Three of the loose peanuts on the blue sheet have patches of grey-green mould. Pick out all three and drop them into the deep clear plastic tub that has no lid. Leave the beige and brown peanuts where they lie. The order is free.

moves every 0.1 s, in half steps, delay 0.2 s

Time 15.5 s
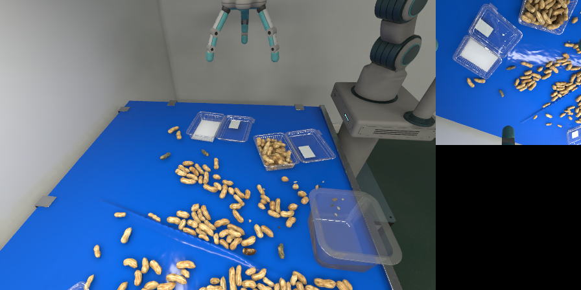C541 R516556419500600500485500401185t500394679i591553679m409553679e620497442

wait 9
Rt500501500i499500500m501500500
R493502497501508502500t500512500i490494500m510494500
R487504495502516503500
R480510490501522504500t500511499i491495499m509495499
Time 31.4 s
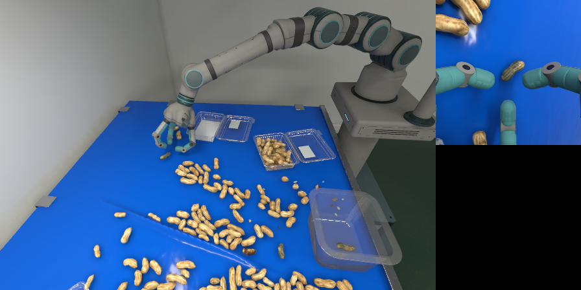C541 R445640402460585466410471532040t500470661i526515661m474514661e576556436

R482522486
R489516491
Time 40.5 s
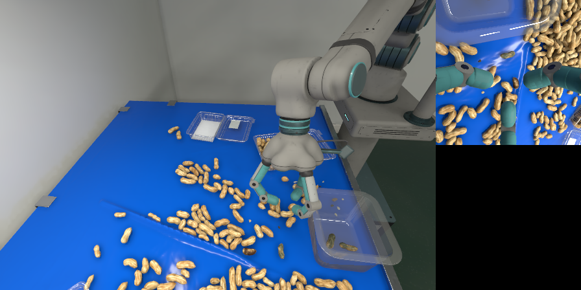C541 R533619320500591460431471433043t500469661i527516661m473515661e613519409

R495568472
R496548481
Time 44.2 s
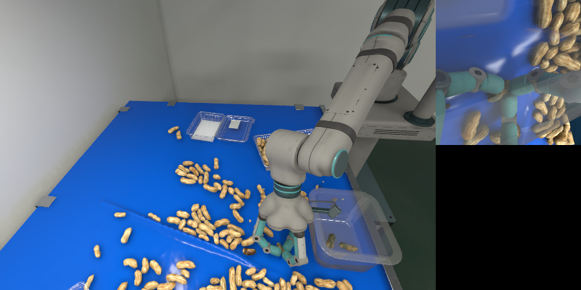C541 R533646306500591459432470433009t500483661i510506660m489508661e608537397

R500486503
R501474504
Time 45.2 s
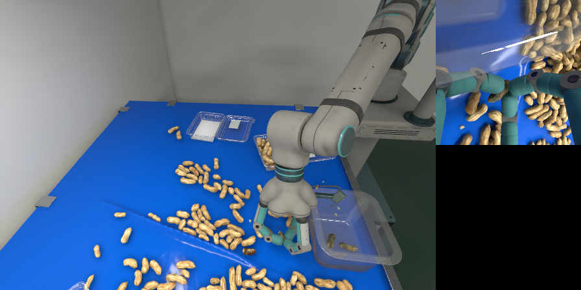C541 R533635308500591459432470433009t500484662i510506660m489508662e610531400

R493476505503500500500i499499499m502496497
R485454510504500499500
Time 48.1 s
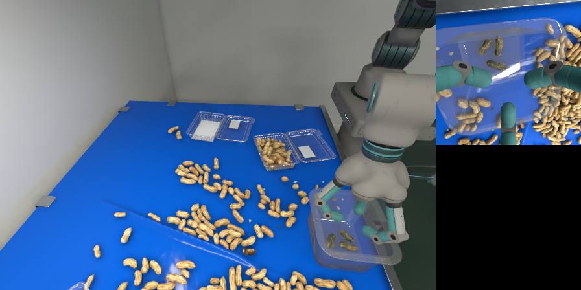C541 R569617312500598479432485428047t500466661i528516660m471517661e632511405

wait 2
R501474502
R503448505t500498504i506503509m494503509
R508426514t500491514i509505515m491505516
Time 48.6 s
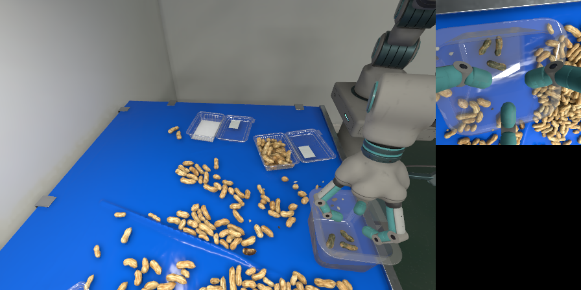C541 R569617312500598479432485428046t500467660i529517661m471517661e632510405

R514422527t500489516i508505514
R521418539t500492511i505503508m495503508
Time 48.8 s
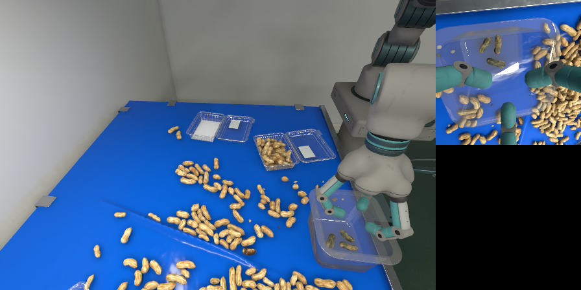C541 R570610312500598479432484429052t500466663i532518666m468518665e634507408

R528428546m498501503
R527450542
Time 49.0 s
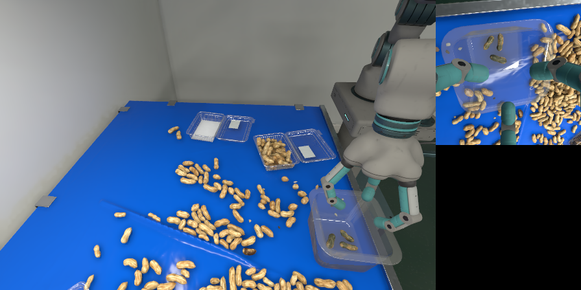C541 R572601316500598479432484429067t500458675i538522676m462522676e637502414

R520470532
R511488519
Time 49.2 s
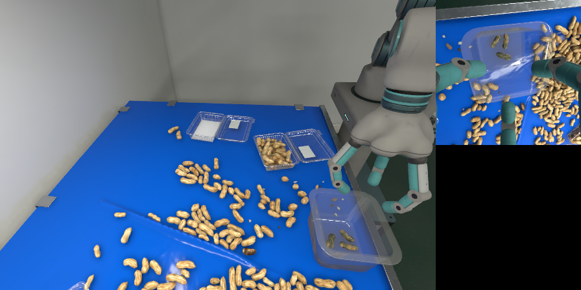C541 R575594321500598478432484429069t500457677i539522677m461522677e640498419

Rt500499501
hold
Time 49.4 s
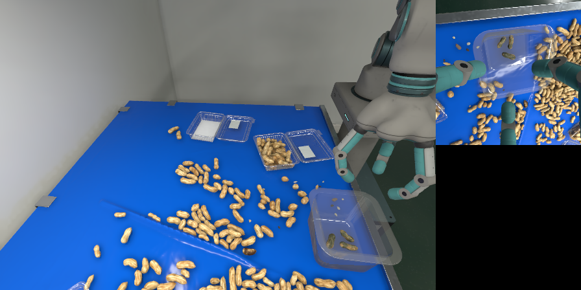C541 R577591324500598479432484429070t500457677i539522677m461522677e641497421

hold
hold
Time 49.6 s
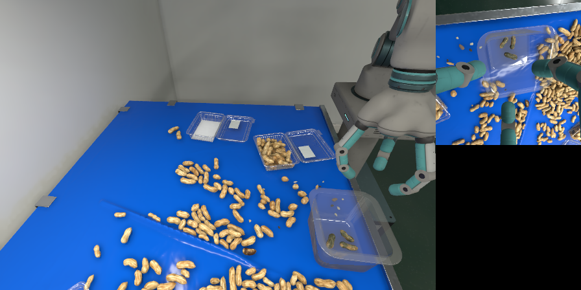C541 R577591324500598479432485428070t500456677i539522677m461522677e641497421

hold
hold
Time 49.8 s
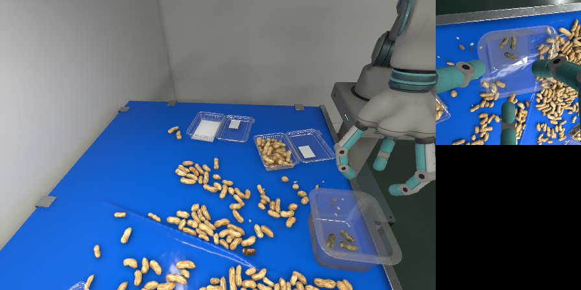C541 R577591324500598479432485428070t500456678i539522677m461522677e641497421

hold
hold
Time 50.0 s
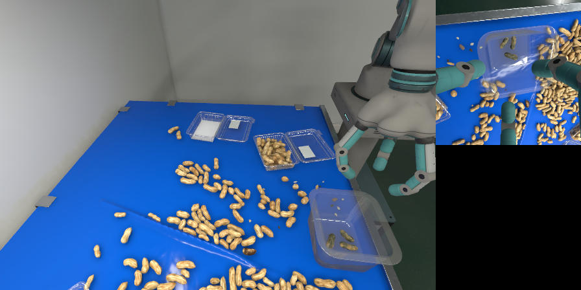C541 R577591324500598479432485428070t500456678i539522677m461522677e641497421

hold
hold
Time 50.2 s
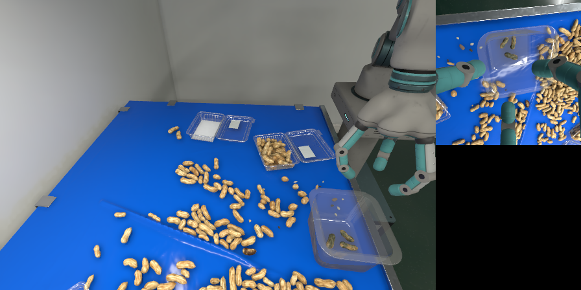C541 R577591324500598479432485428070t500456678i539522677m461522677e641497421

hold
hold
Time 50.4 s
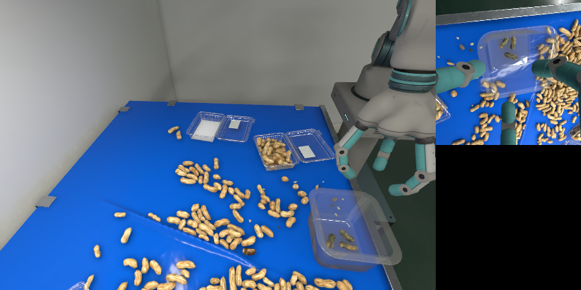C541 R577591324500598479432485428070t500456678i539522677m461522677e641497421

done
